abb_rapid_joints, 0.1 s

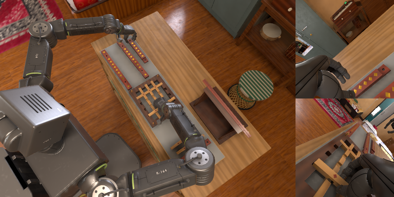R joints 95 32 -126 100 106 -22 -32, 475 -52 51, 5 -4 -100, 12 99 -3, 10, tips 12 29 105, 18 52 105, 3 51 103, -8 34 56, -18 33 50. L joints 90 60 -100 86 75 -45 26, 614 339 156, 0 0 -100, -99 14 0, 22, tips 12 -22 105, 19 -57 105, 5 -56 105, -8 -34 55, -17 -33 50. Torso joints 732. Base. Camera 215 -252 1041, 24 27 -93, 74 -68 -1
T_ROB_R: MoveAbsJ [94.6,32.1,-126.4,99.8,105.7,-22.0,-31.6], vmax, fine, tool0;
T_ROB_R: g_MoveTo 10.1;
T_ROB_R: Set_thumb [11.8,28.7,104.9];
T_ROB_R: Set_index [17.9,51.7,104.9];
T_ROB_R: Set_middle [2.6,51.3,102.7];
T_ROB_R: Set_ring [-8.2,33.8,55.6];
T_ROB_R: Set_little [-18.2,32.8,50.1];
T_ROB_L: MoveAbsJ [89.7,60.5,-100.0,86.5,74.9,-45.0,25.5], vmax, fine, tool0;
T_ROB_L: g_MoveTo 22.3;
T_ROB_L: Set_thumb [12.3,-21.5,104.8];
T_ROB_L: Set_index [19.5,-56.8,105.2];
T_ROB_L: Set_middle [5.2,-56.1,105.1];
T_ROB_L: Set_ring [-8.4,-33.6,55.4];
T_ROB_L: Set_little [-17.4,-32.8,49.6];
Set_torso [732.0];
Set_base [0.0,0.0,0.0];

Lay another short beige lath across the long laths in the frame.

T_ROB_R: MoveAbsJ [91.3,33.2,-122.8,97.7,110.3,-25.1,-37.0], vmax, fine, tool0;
T_ROB_R: g_MoveTo 0.0;
T_ROB_R: Set_thumb [12.0,36.8,102.8];
T_ROB_R: Set_index [18.5,48.9,104.0];
T_ROB_R: Set_middle [2.8,47.9,101.4];
T_ROB_R: Set_ring [-8.2,33.9,55.9];
T_ROB_R: Set_little [-17.9,32.6,50.7];
T_ROB_L: g_MoveTo 22.0;
T_ROB_L: Set_thumb [11.8,-21.2,104.1];
T_ROB_L: Set_index [19.5,-56.9,105.2];
T_ROB_L: Set_middle [5.2,-56.2,105.1];
T_ROB_L: Set_ring [-8.5,-33.8,54.8];
T_ROB_L: Set_little [-17.9,-32.7,49.3];
